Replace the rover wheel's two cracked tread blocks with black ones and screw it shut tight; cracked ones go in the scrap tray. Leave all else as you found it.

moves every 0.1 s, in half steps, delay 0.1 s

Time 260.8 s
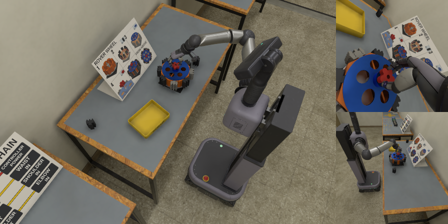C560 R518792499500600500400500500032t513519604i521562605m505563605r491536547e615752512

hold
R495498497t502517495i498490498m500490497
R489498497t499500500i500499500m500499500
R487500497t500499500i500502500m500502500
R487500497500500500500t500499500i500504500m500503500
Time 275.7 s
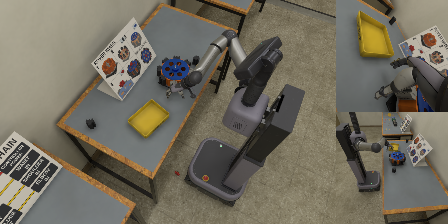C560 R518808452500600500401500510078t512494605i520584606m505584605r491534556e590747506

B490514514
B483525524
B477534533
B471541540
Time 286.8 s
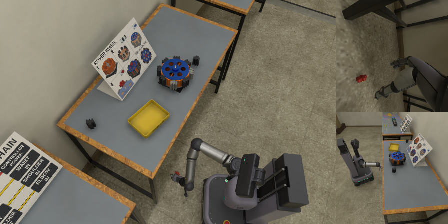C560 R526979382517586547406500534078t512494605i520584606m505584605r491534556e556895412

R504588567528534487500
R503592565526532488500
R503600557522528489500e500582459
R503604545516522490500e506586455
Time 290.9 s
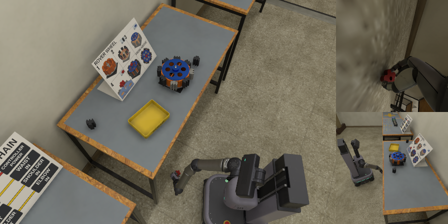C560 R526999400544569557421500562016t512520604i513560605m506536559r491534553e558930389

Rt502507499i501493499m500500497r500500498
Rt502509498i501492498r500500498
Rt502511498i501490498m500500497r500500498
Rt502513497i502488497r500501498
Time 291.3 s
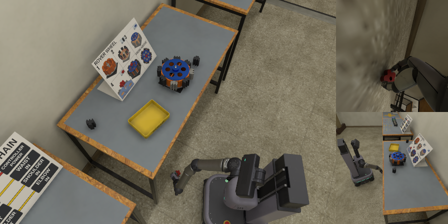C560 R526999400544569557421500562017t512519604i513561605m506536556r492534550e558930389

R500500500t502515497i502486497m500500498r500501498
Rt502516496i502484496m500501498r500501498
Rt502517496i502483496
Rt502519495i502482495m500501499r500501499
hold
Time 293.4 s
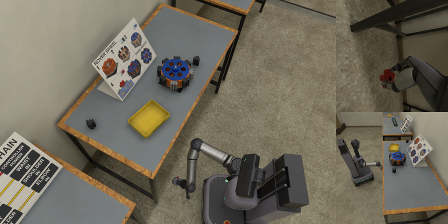C560 R524970372508590543402500518015t513521604i513559605m506538553r491536547e556890411

R497394427474464502500e525444525
R497394429473464500500t501514496i502485496e526446521
R495394429473464498500t501516495i502483495e527452520
R495396429475464498500t501517495i503482495e527454518
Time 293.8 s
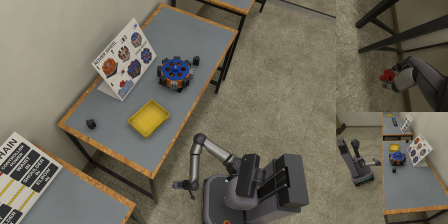C560 R524951358499596529400500496015t512521604i513560605m506538553r491536547e560880415

R494400433477466497500e524462515
R495418446481472496500
R496438460485478497500t501514496i501485496
R498464476t501509498i500491498
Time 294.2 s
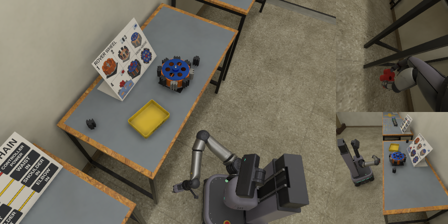C560 R523935347497599515403500477015t512521604i514559605m506538553r491536547e564873418

R499484488496494499500t501507499i500492499
hold
hold
Ri501492498
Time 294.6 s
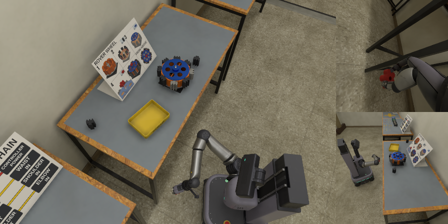C560 R523932345497599512404500473016t512520604i513560606m506538553r491536547e565872418

hold
hold
R500498500
R500494500e500496502
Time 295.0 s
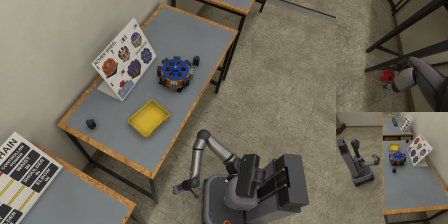C560 R522932345497599512404500473016t512520605i513560605m506538553r491536547e565872418

R500486500e500488500
R502478500e500478500
R502470500e500470500
R502462500e500462500
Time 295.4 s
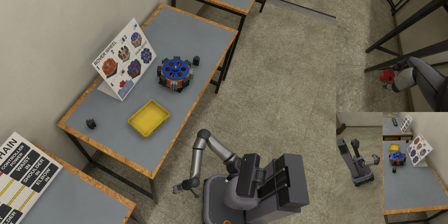C560 R523930345497599512404500473016t512520605i513560605m506538553r491536547e565870418

R500454498e500456500
R500446498e500452500
R500440498e502446500
R500442500e502446501
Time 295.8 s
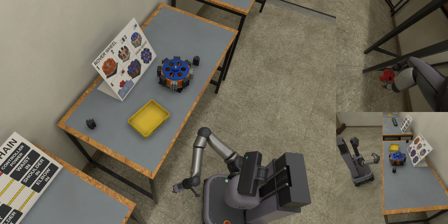C560 R523922345497599512404500473016t512520605i513560605m506538553r491536547e565863418

R500444500e502448501
R500448500e500450500
R500446500e500448500
R501446498e500448500
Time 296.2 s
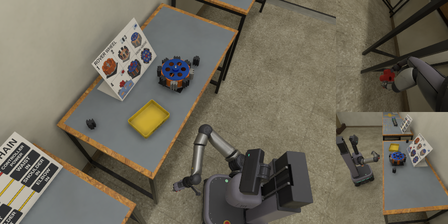C560 R522912345497599512404500473016t512520605i513560605m506538553r491536547e565853418

R501450498e500450500
R501454498e500454500
R500454500e500454500
R500450500e500452500
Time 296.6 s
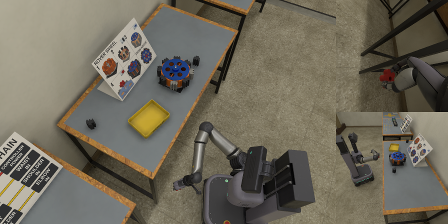C560 R523904345497599512404500473016t512520605i513560605m506538553r491536547e565845418

R500450500e500450500
R500450498e500450500
R500452498e500452500
R500450498e500454500
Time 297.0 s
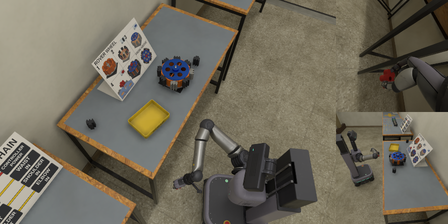C560 R522895345497599512404500473016t512520605i513560605m506538553r491536547e565836418

R502454500e500454500
R502454500e500454500
R502452500e500454500
R500450498e500452500
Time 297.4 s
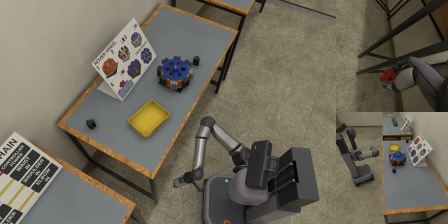C560 R523887345497599512404500473016t512520605i513560605m506538553r491536547e565828418

R500452498e500454500
R500456498e498456500
R502452500e500452500
R502450500e500450500
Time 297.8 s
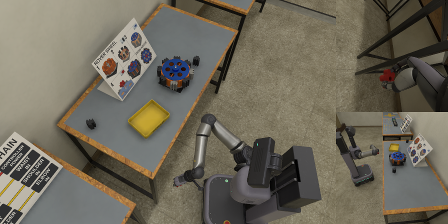C560 R522879345497599512404500473016t512520605i513560605m506538553r491536547e565820418

R502448500t502509498e500448500
R500446498e500448500
R500448498e500450500
R500450498e500452500
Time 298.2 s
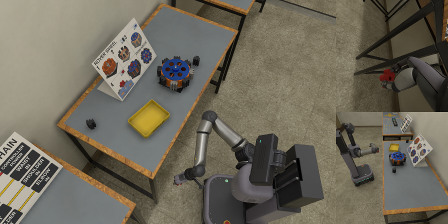C560 R523870345497599512404500473016t513520604i513560605m506538553r491536547e565811418

R500452498e500452500
R500452500e500452500
R502450500e500450500
R502446500e500448500
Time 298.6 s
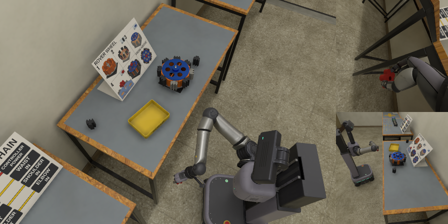C560 R522862345497599512404500473016t513520604i513560605m506538553r491536547e565803418

R501446498e500448500
R500448498e500450500
R500450498e500452500
R500450498e500452500
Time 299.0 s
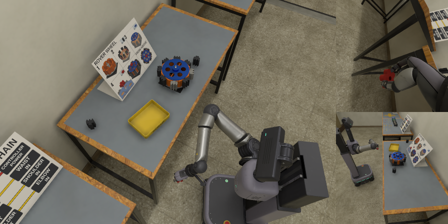C560 R523853345497599512404500473016t513520604i513560605m506538553r491536547e565794418

R501450498e500452500
R501452498e500452500
R502454500e500454500
R500452500t500508498e500452500
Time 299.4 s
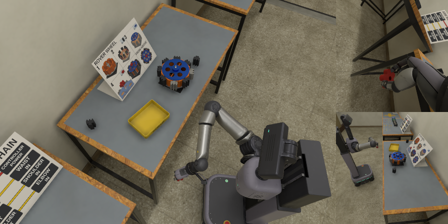C560 R523844345497599512404500473016t513520604i513560605m506538553r491536547e565785418

R500452500e500450500
R500454498e498452500
R501460498e496456499
R501468498e496468499
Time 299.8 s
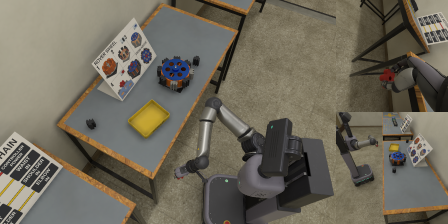C560 R522836345497599512404500473016t513520604i513560605m506538553r491536547e565777418

R501478498e498476500
R500486498e500486500
hold
hold
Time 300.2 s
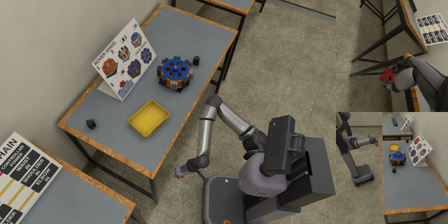C560 R522833345497599512404500473016t513520604i513560605m506538553r491536547e564772418

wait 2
R502490500e500492500
R502478500e500478500
R501462498e500462500
R501446498e502450500
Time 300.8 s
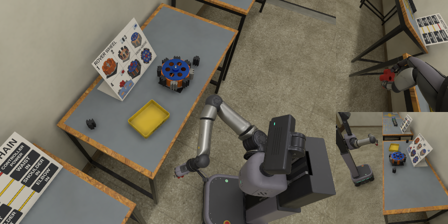C560 R522831345497599512404500473016t513520604i513560605m506538553r491536547e565771418

R501436498e504442501
R500438498e504444501
R500446498e502450500
R500452498e500454500
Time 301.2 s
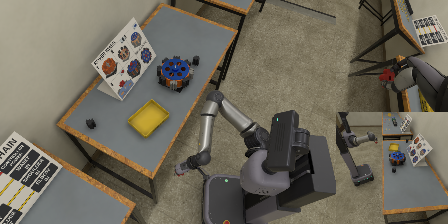C560 R523821345497599512404500473016t513520604i513560605m506538553r491536547e565761418

R501454498e500454500
R502454500e500456500
R502454500e500454500
R502452500e500452500
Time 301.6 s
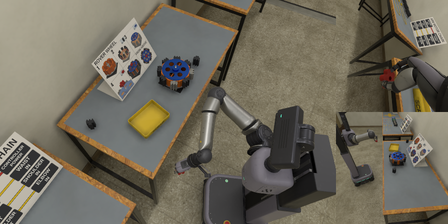C560 R522813345497599512404500473016t513520604i513560605m506538553r491536547e565753418

R501454498e498452500
R501464498e496458499
R500478498
hold
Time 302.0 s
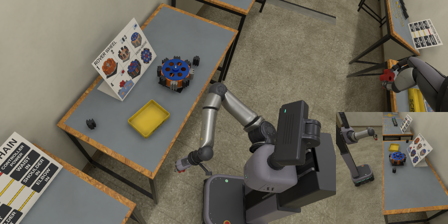C560 R523806345497599512404500473016t513520604i513560605m506538553r491536547e565745418

hold
hold
hold
hold
B503495495
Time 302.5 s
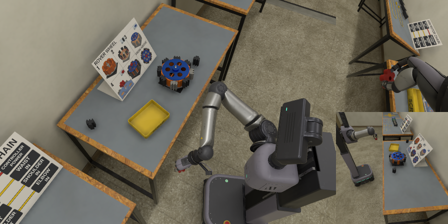C560 R522805345497599512404500473016t513520604i513560605m506538553r491536547e565744418

B509485486
Rt499508498 B516474476
B521465467
B526457460
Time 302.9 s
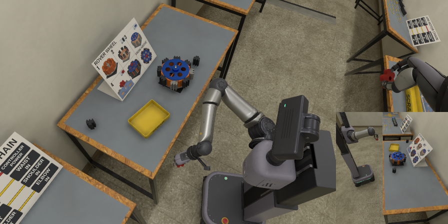C560 R520804355497599513403500477016t512520604i513560605m506538553r491536547e565744427

B529451454
B531447450
B532445448
B532445448
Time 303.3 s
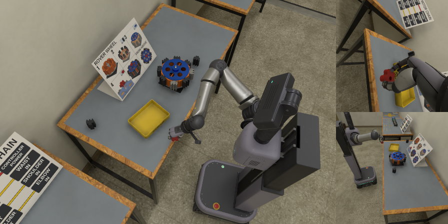C560 R515805392499599513400500490016t511520604i513560605m506538553r491536547e569744457

B530447451
Rt502508499 B528452455
B524459461
B520467468
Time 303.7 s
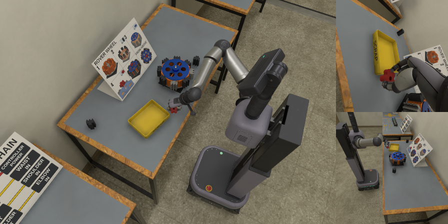C560 R515805433501599512400500505016t511520604i513560605m506538553r491536547e579744489

B514476478
B508487488
hold
hold
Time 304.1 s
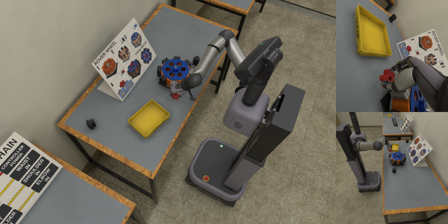C560 R518805453502599512401500512016t512520604i513560605m506538553r491536547e585744503

hold
hold
hold
hold
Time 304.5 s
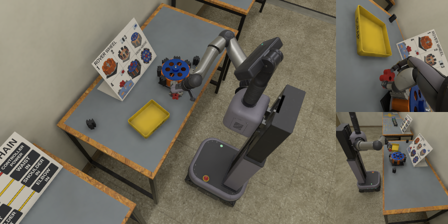C560 R518805452502599512401500512016t512520604i513560605m506538553r491536547e585744503

hold
R499516496502500500500
R500536498504500499500
R500558498506500499500
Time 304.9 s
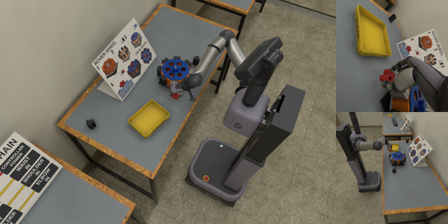C560 R518805452502599513401500512016t512520604i513560605m506538553r491536547e585744503

R499566496508500500500
R501566496508500500500
R501558496
R501544498504500499500e485528499
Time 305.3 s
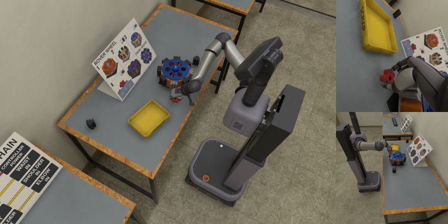C560 R518816452502599517401500512016t512520604i513560605m506538553r491536547e580748502

R500530498
R500518500
hold
R501502498
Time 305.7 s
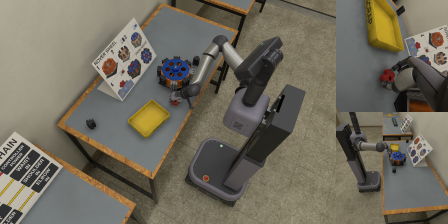C560 R518822452503598518401501512016t512520604i513560605m506538553r491536547e578752502

hold
hold
R500500498t500507499i500493499
R500498498t500502500i500498500
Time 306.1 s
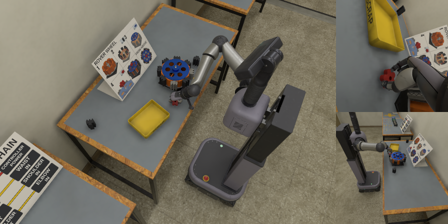C560 R518823452503598518401500512016t512520604i513560605m506538553r491536547e578752502

Rt500499500i500501500
Rt500498500i500502500
Rt500496500i500503500
Rt500496500i500504500
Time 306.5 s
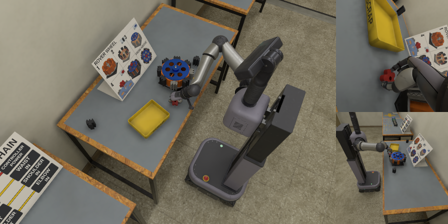C560 R518823452503598518401501512019t512519605i513562605m506538553r491536547e578752501

Rt500487500i500511500m500499504r500499504
Rt500485500i500512500m500500505r500498505
Rt501488500m500500505r500498506
Rm500500505r500499504
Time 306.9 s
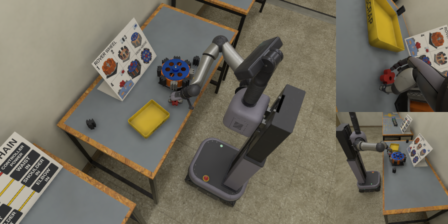C560 R518823452503598518401500512034t512508605i513572606m506537556r492535550e578752502

Ri500502500m500500504r500500503
Rm500499504r500500502
hold
hold
